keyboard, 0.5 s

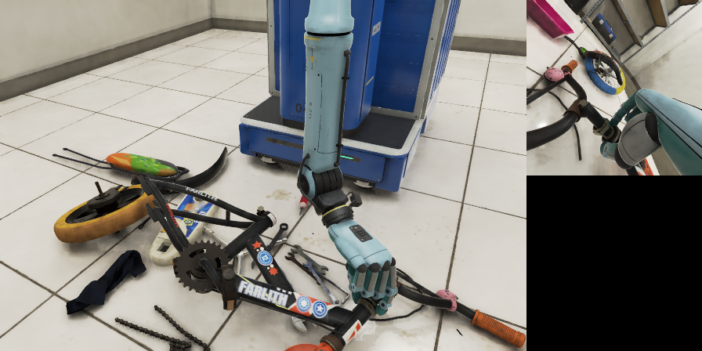R 189 615 486, -2 92 -39, 62 -29 -73, 19, tips 21 30 148, 22 80 150, 8 53 75, -12 51 67, -26 50 60. Camera 695, -2 54 84, 100 3 0

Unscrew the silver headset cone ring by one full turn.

> a1 f1 k7 e1 l6 x15
